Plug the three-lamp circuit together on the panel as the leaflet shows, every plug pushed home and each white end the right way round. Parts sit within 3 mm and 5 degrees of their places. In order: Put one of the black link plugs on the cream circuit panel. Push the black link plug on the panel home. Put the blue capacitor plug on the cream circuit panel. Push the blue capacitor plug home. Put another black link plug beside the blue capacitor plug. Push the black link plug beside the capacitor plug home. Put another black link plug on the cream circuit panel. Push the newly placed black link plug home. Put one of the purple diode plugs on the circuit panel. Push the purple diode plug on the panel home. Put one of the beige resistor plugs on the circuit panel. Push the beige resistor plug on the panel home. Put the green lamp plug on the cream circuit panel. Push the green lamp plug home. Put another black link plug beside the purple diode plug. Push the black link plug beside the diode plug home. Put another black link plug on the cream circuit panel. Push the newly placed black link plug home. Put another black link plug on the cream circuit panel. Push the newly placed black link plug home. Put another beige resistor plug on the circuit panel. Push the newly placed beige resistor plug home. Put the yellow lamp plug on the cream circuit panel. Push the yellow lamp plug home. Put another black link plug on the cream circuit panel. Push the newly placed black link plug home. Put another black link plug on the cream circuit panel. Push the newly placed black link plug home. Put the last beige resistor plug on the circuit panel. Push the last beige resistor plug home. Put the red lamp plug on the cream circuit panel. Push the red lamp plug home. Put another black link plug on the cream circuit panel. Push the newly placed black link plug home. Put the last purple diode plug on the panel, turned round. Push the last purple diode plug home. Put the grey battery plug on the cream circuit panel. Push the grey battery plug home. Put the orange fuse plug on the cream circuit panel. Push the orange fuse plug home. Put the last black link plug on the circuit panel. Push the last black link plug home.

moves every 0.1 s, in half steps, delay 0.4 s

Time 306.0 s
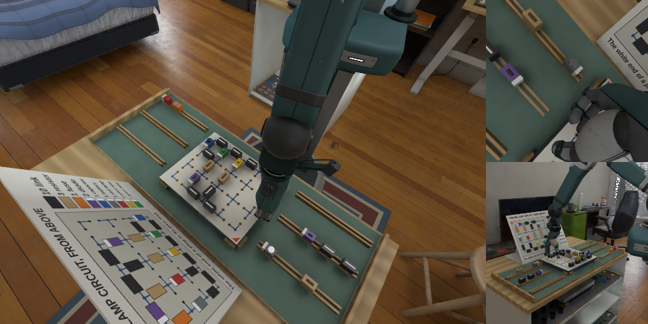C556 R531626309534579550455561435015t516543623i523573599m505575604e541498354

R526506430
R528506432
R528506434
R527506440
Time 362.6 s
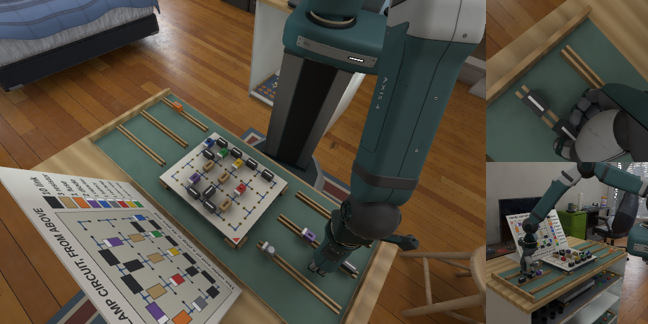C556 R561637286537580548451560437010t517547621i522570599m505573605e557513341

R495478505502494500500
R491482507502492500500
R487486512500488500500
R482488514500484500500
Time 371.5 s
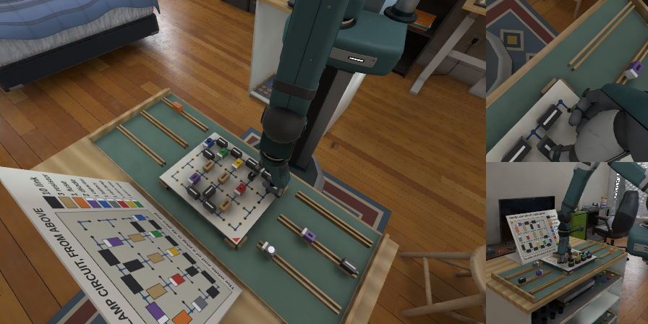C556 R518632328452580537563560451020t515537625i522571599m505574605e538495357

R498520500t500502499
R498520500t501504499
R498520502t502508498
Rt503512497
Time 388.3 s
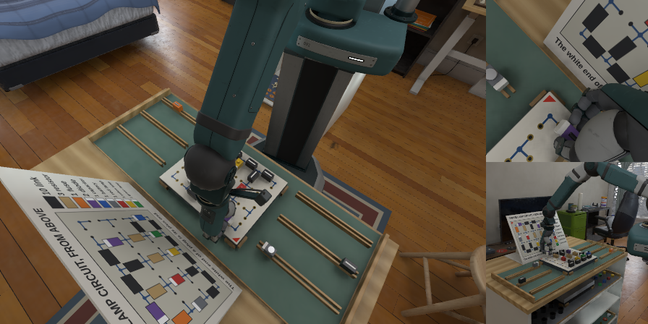C556 R501632301536579549452561436011t517548620i522572599m505575605e525513352

R498508498
R498508498500502500500
R500510500
R500512500500502500500
R500512500
R500514500
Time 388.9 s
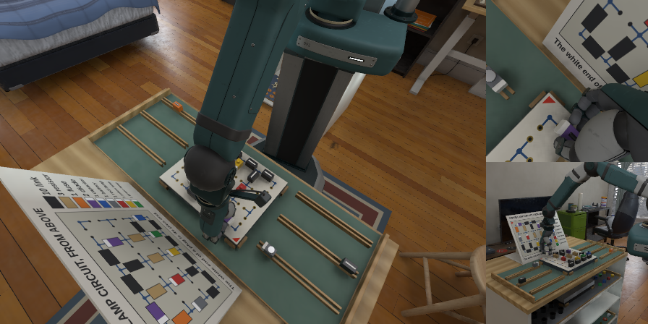C556 R501632301537579548452561437011t517548620i522572599m505575605e525513352

R500514500
R500512500
R500512500
R500514502
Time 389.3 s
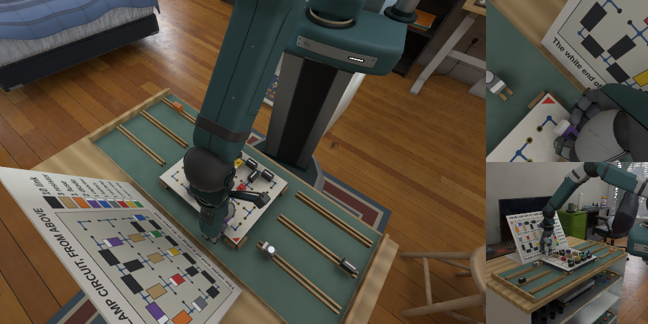C556 R501633301537579548451561437011t517548620i522572599m505575605e524514352

hold
hold
R500510500
hold
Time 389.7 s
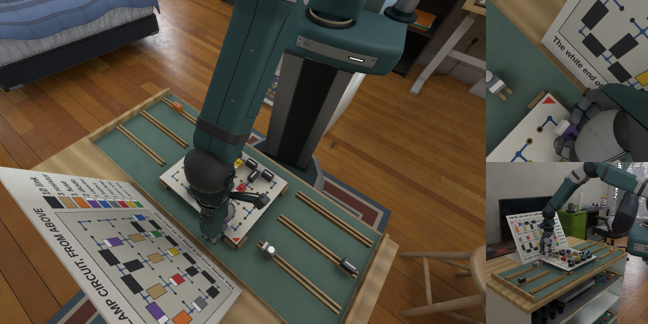C556 R501634301537580548451561437011t517548620i522572599m505575605e524514352

hold
Rt498490504i500499500m500499500
Rt499490504i500499500m500499500
Rt499490503i500501500m500501500
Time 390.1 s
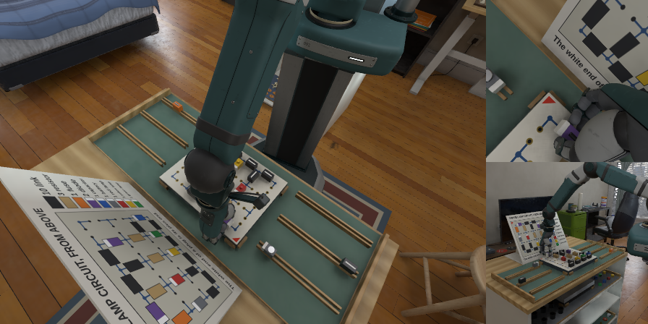C556 R501634301537580548451561437011t517547620i522572599m505575604e524515351

Rt499490503i500501500m500501500
Rt498492502
Rt499497501
Rt500501500
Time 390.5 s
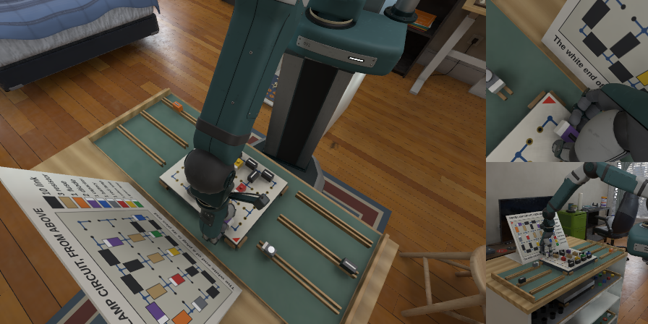C556 R501635301537580548451561437019t516539623i522571599m505574604e524515351

Rt500503499
Rt500503499
Rt500503499
hold
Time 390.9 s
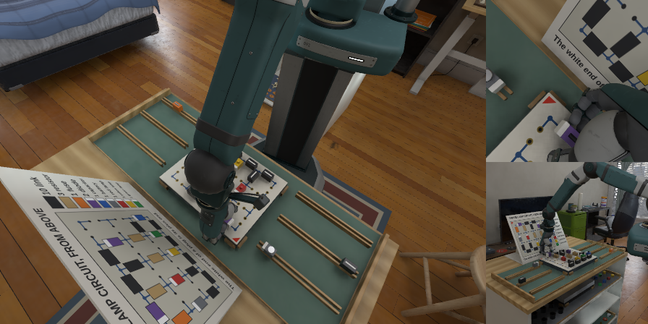C556 R501635301537580548451561437023t515536624i522572599m505575604e524515351

Rt500502500
Rt500501500
R498506500
R498502500
R498496500
R500490498
R498490496
R495494493
R490500487
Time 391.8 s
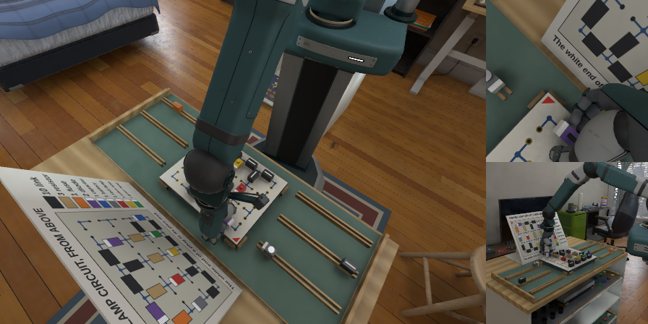C556 R500634301537579548451561437021t515537624i522572599m505575604e524514352

R486504482
R486508482
R488508487
R493508493
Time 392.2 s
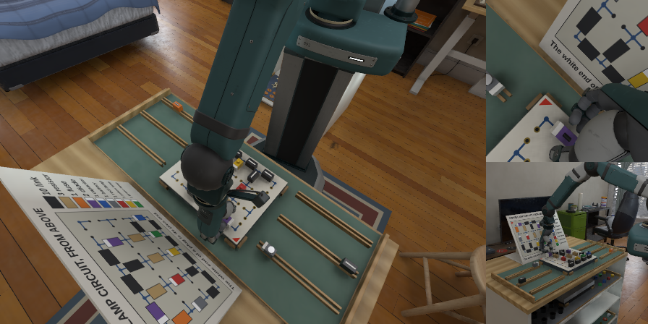C556 R499630299537580548451561437021t515537624i522572599m505575604e524513352

R498510496
R498514500
R498516500
R498516500
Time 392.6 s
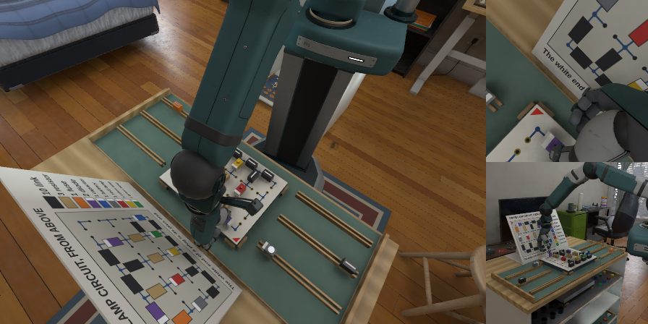C556 R497630296537579548451561438021t515537624i522572599m505575604e523516351

R500516502
R500518502t500501500
R500520500t501503499
R500520500t501505498
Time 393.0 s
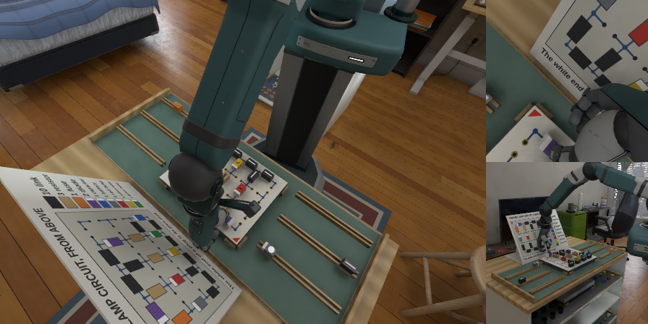C556 R496631296537579548451561438021t515537624i522572599m505575604e523518351

R500520500t501506498
R500520500t501508498
R500520502t502510497
R502520502t502512497
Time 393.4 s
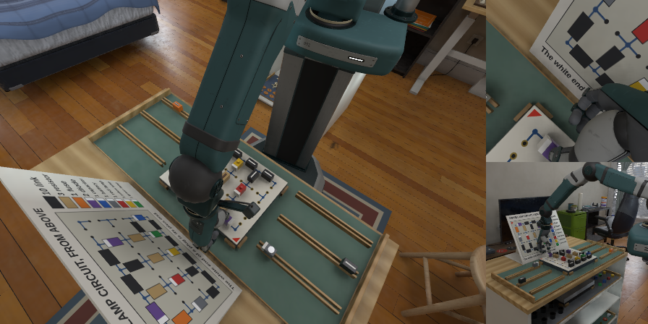C556 R496633296537579548451561438023t515536624i522572599m505575604e523519351

R502518502t503512496
Rt503512497
hold
Rt503510497
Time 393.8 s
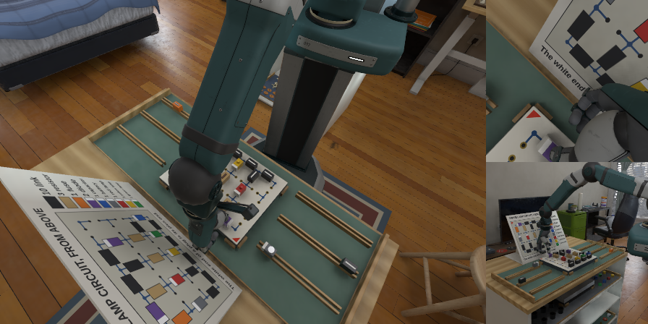C556 R496634296537579548451561438021t515538624i522572599m505575604e522520350

Rt502508498
Rt502505498
Rt501502499
R502518500t501500499
R504516500t501500499
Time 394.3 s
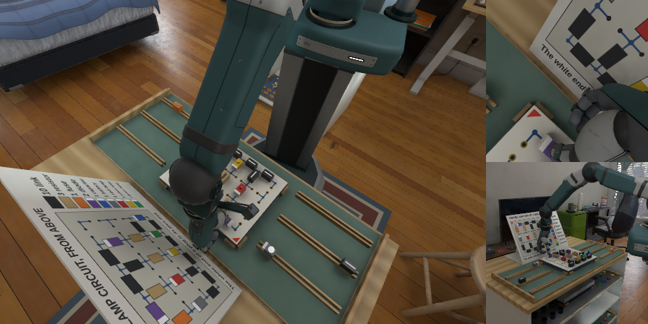C556 R496634296537579548451561438019t516539624i522572599m505575604e523520350

hold
R504516501t501504499
Rt502506499
Rt503509498
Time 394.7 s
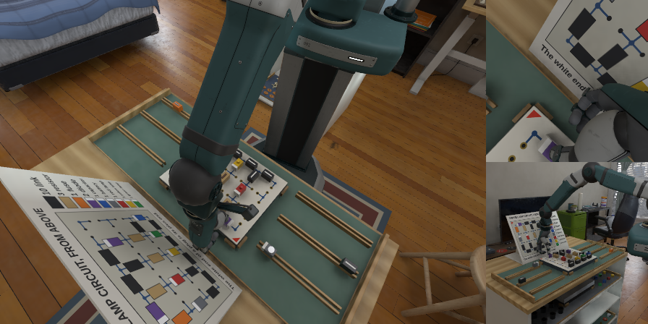C556 R496634296537579548451561438022t515537624i522572599m505575604e523520350

hold
Rt502506499
R502514502t502503500
hold
R502508502
R502500502
R502490502
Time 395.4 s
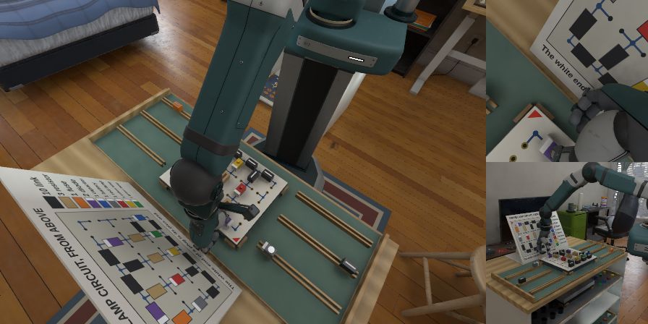C556 R496634296537579548451561438021t515538624i522572599m505575604e523520350

R502482500
R508480497t499501499
R517482494t498501499
R535486488
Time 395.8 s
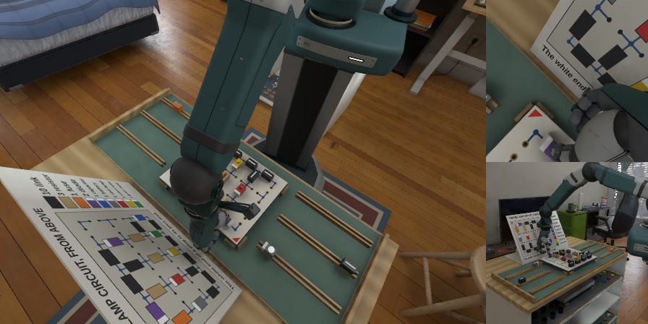C556 R497632296537579548451561437018t516540624i522572599m505575604e523518351

R552492481
R562500476500498500500
R565506474
R567512475
